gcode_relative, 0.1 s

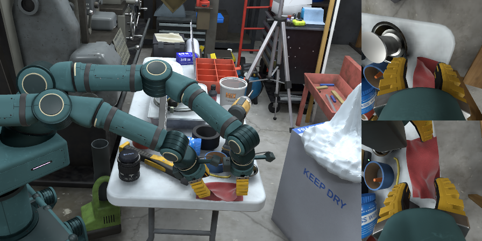R 540 443 39, 19 51 -84, 69 -68 -26, 50. L 608 539 36, -11 26 -96, 68 -68 -26, 54. Camera 1095 -238 772, -60 62 -51, 70 72 4

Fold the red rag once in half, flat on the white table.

T1 G91 G1 X0.7 Y-0.5 Z0.6 A-0.3 B-0.3 C0.1 S48.4
T2 G91 G1 X0.4 Y-0.4 Z0.6 A-0.1 B-0.2 C0.0 S52.7
